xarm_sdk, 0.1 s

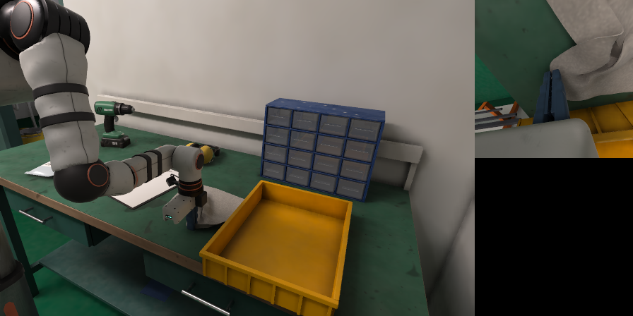R 277 -307 834, 2 0 -100, 100 6 2, 2. Camera -260 -701 1329, 83 40 -39, 45 -89 4
arm.set_servo_cartesian([277.5, -306.6, 833.7, 178.8, 0.1, 93.3])
arm.set_gripper_position(14)

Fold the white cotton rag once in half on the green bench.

arm.set_servo_cartesian([277.8, -307.9, 838.5, 178.8, 0.0, 93.8])
arm.set_gripper_position(3)
